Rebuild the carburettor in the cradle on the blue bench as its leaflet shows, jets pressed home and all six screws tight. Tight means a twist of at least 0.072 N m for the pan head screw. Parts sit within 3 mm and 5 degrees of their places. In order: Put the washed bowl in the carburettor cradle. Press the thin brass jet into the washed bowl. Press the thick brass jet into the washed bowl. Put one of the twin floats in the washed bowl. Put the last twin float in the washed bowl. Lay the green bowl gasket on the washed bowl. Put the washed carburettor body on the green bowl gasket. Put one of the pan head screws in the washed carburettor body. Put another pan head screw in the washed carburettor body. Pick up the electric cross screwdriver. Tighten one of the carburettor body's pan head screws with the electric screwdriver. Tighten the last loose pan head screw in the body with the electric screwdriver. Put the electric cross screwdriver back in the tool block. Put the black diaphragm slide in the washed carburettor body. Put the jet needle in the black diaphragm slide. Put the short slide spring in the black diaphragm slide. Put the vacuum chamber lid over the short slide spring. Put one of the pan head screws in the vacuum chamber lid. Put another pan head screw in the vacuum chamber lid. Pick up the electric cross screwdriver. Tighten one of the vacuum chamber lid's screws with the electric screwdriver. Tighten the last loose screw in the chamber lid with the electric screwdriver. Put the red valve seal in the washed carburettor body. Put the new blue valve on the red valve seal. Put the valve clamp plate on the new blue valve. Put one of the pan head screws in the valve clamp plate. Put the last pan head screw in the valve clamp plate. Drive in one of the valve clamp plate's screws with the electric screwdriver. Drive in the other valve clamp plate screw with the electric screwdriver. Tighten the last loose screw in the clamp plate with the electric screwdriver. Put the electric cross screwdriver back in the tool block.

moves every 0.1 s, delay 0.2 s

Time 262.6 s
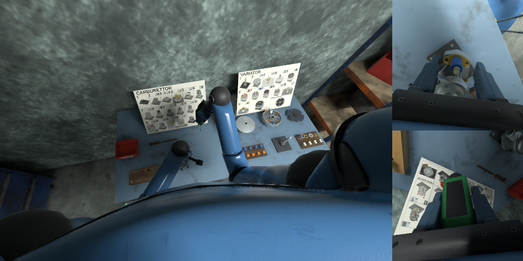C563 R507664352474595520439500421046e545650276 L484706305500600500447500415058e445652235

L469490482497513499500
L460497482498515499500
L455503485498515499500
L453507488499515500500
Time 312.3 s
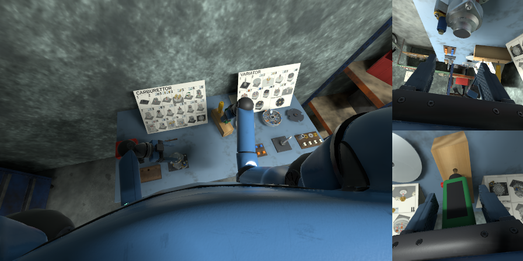C563 R548695373487594530407499463070e552650276 L474686314575564516479500598070e448651227

R504472490
R505471490
R505471491
R504471492
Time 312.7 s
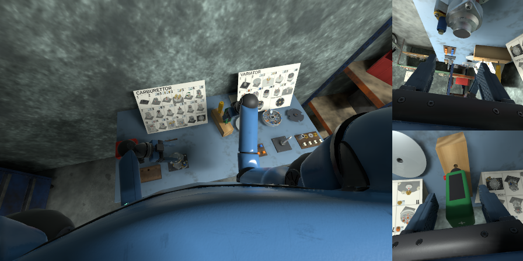C563 R550683369487594530407499463070e552650274 L474686314575564516479500598070e448651227

R503475493
R502481493
R501487495
hold
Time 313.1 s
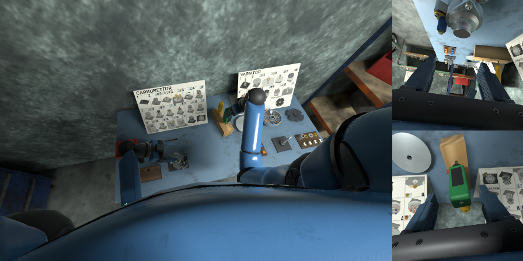C563 R552672365487594530407499463070e553650275 L474686314575564516479500598070e448651227

hold
R500500500
hold
hold
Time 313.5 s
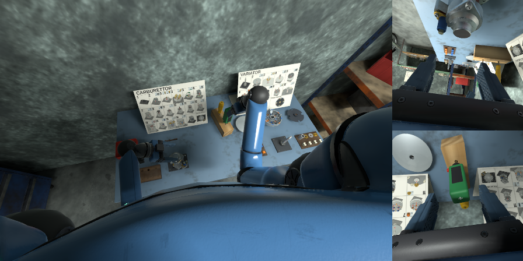C563 R552669364487594530407499463070e553650276 L474686314575564516479500598070e448651227

hold
hold
hold
hold
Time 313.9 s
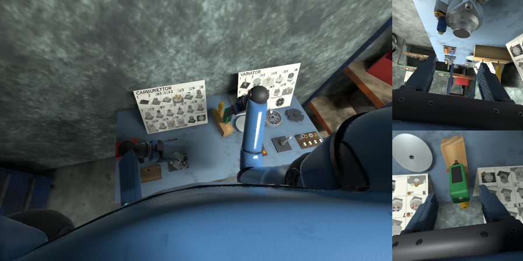C563 R552669364487595530407499463070e553650276 L474686314575564516479500598070e448651227

hold
hold
hold
hold
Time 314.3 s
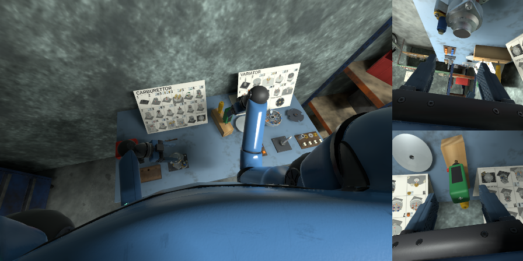C563 R552669364487595530407499463070e553650276 L474686314575564516479500598070e448651227

done
